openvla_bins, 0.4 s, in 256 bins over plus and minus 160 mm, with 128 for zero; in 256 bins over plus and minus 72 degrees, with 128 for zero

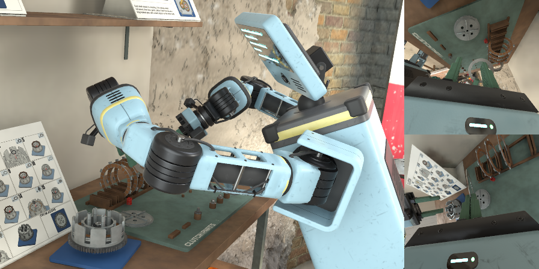R -106 33 1507, -80 60 -3, 28 42 86, 1. L -195 56 1362, 14 70 70, -58 -51 63, 44. Base. Camera 602, 9 -97 -24

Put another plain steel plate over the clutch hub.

119 137 95 110 124 132 0 143 125 162 138 135 127 102 128 128 128
